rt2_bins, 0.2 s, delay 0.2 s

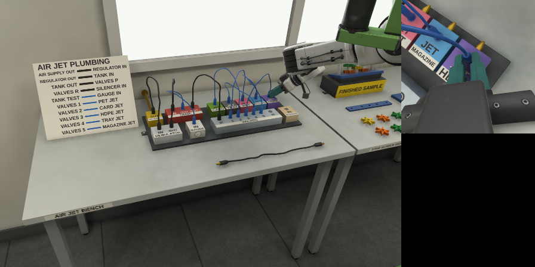R 728 -504 66, 69 1 -72, 2 -100 0, 13. Base. Camera 419 825 755, 37 -73 -57, -88 -47 2

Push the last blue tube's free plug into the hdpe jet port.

0 128 128 125 128 128 128 254 128 128 128
